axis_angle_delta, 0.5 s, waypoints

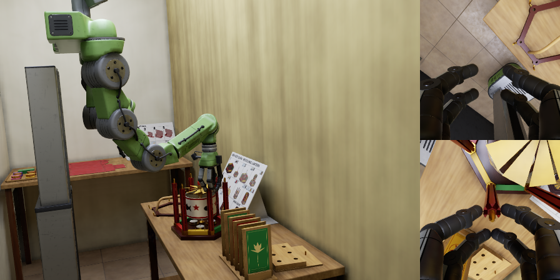R 468 2 216, 0 0 -100, 80 60 0, 22, tips 18 -16 146, 18 21 147, -18 9 147, -18 -6 147. L 223 592 287, -1 0 -100, 71 -71 0, 30, tips 18 23 147, 18 -23 147, -18 -23 147, -18 23 147. Base. Camera -19 -1558 642, 30 94 -14, 95 -31 -6

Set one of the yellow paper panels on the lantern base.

right position: 1.8 -4.6 3.1; rotation: 0.01 -0.01 1.00 11.7; gripper: 2.9; thumb: 0.0 -0.4 0.1; index: 0.0 0.2 0.0; middle: 0.0 1.1 0.0; ring: 0.0 -1.3 0.0
left position: 0.0 0.0 0.0; gripper: 3.0; thumb: 0.0 0.0 0.0; index: 0.0 0.0 0.0; middle: 0.0 0.0 0.0; ring: 0.0 0.0 0.0
base: 0.0 0.0 0.0
